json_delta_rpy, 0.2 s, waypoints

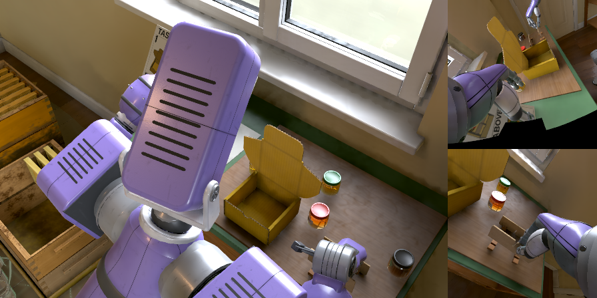R 429 -152 84, 0 0 -100, 99 12 0, 0, tips 15 39 124, 20 52 126, 4 52 124, -13 51 122. L 458 341 143, 0 0 -100, -41 91 0, 73, tips 15 -3 124, 21 -90 125, 4 -91 125, -12 -91 122. Base. Camera -141 -379 1071, 47 51 -72, 74 -67 0

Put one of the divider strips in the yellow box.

{"right": {"position": {"x": -0.3, "y": 4.2, "z": 19.0}, "rotation": {"roll": 0.0, "pitch": 0.1, "yaw": 0.0}, "thumb": {"thumb_x": 1.1, "thumb_y": 15.1, "thumb_z": -5.3}, "index": {"index_x": -0.6, "index_y": -10.1, "index_z": -3.6}, "middle": {"middle_x": 0.2, "middle_y": -2.2, "middle_z": -1.0}, "ring": {"ring_x": 0.0, "ring_y": -1.0, "ring_z": -0.1}}, "left": {"thumb": {"thumb_x": 0.0, "thumb_y": 0.5, "thumb_z": 0.5}, "index": {"index_x": 0.0, "index_y": -0.2, "index_z": 0.0}, "middle": {"middle_x": 0.0, "middle_y": 0.6, "middle_z": 0.0}, "ring": {"ring_x": -0.1, "ring_y": -0.4, "ring_z": 0.0}}}
